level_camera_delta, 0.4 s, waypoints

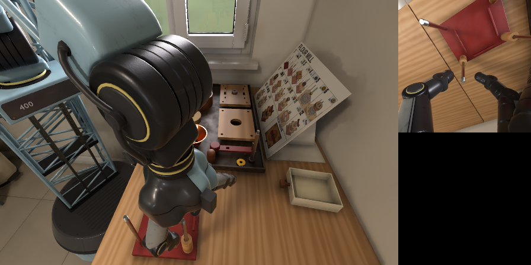R -38 364 160, 2 100 1, 59 -1 81, 42, tips 0 -35 176, 30 125 157, 0 31 178, -30 125 157. Camera 1364, -2 66 75, 100 3 0

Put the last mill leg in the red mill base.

R495427533500490499501t500500500i500500500m500500500r500500500
